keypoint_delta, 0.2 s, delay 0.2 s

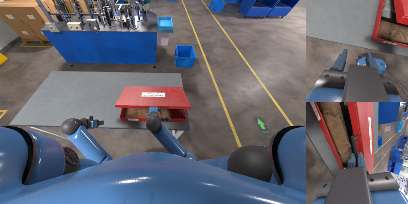R 6 643 336, 1 70 71, 1 -71 70, 10. L -379 665 250, 0 91 42, 100 0 0, 59. Base. Head 0 58. Camera 1671, 0 85 53, 100 0 0

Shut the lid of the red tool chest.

R503552484503499502503505496 L502500502499500499499500499 B500500500
